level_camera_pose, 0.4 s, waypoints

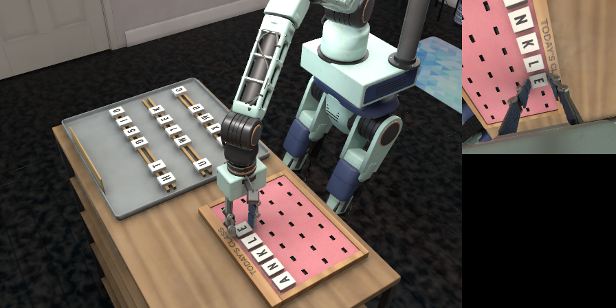R 16 908 785, 1 100 -1, -86 0 -52, 47. Base. Camera 957, -1 66 75, 100 1 0
R504727446501600499414500448047 B500500500

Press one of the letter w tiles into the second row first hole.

R503723449500600500414500448058
